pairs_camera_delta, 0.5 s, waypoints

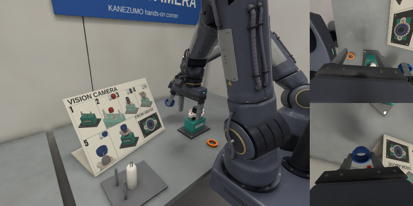R 86 -9 910, -36 81 46, -27 38 -88, 56. L 144 41 669, -2 92 40, -60 -33 73, 86. Base. Camera 486, 3 -91 -40

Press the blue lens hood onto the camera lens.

R: position x=+108 y=-31 z=-96 rotation rx=-0.4 ry=+7.4 rz=+3.0 grip=-10 | L: position x=+0 y=+0 z=+0 rotation rx=+0.0 ry=+0.0 rz=+0.1 | base forward=+0 left=+0 turn_left=+0.0
